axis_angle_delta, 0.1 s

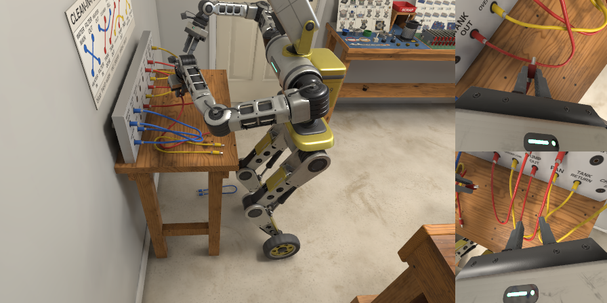R 407 -410 988, 45 26 -85, 50 -87 0, 31. L 457 -167 910, 17 -44 -88, -94 -35 -1, 16. Base. Camera 442 920 1590, -14 -71 -69, -99 15 4

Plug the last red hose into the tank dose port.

left position: 0.4 0.1 0.0; rotation: 0.13 0.12 0.98 2.8; gripper: 0.0
base: 0.0 0.0 0.0
